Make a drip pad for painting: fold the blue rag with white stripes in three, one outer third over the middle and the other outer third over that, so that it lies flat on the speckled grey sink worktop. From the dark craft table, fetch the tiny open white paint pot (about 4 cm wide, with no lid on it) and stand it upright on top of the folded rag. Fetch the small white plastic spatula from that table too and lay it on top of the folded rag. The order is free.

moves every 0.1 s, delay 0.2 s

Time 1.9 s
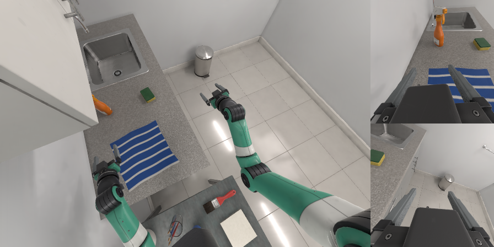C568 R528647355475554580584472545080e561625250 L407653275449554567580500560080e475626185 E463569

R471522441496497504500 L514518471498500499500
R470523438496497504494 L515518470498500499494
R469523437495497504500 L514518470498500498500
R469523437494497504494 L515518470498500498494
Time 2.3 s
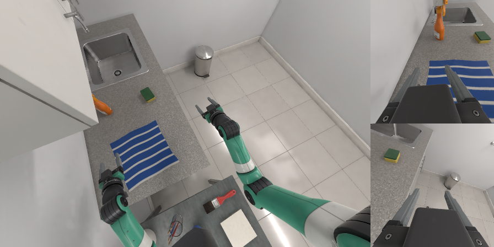C569 R520653338471556578584477548057e564628237 L411658266450556566580500560057e479628179 E463569

R469523437494497504500 L514519470498500498500
R469523438494496504493 L514518470498500499493
R469523437495496504500 L514519470498499499500
R468523438495496505494 L515518470498499499494
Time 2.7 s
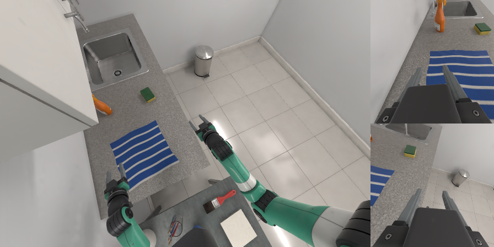C569 R509661317466559574584484552045e569629226 L416664256451558565580500560045e485629171 E463569

R468523437496496505500 L515519470498500498500
R469523437498496506494 L514518470498500498494
R469523437500496508500 L514518470498500498500
R470522439503496510497 L514518471498500499497
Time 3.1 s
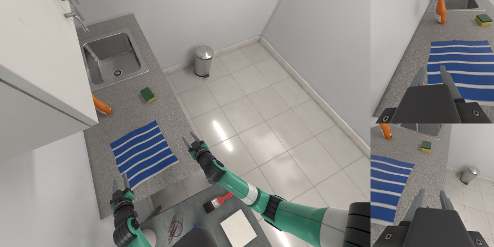C569 R499668296460560569582490556032e575629222 L421670246452561563580500561032e492629164 E463569

R474519447508496512500 L512516475498500499500
R478518456511496513497 L510515480498500499497
R482526464505496509500 L508523484
R484534470497497503500 L507532486
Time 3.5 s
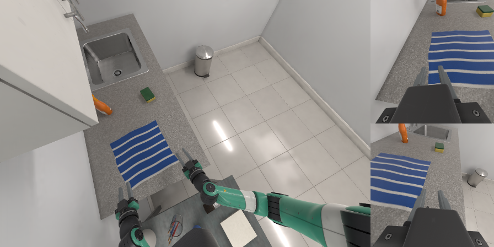C569 R491675277452552571581496558026e579629225 L425676237453563562580500561026e498628158 E463569

R489531480491498497500 L504530490
R494521489491499495500 L503520494
R498510496493499496500
hold
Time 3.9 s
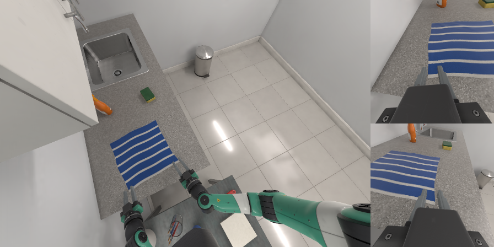C569 R486684268448551569580500560026e574629227 L427685233453563561580500561026e500628157 E463569

R499501500 L500501500
hold
hold
R499506501498501498500 L500506502500503499500
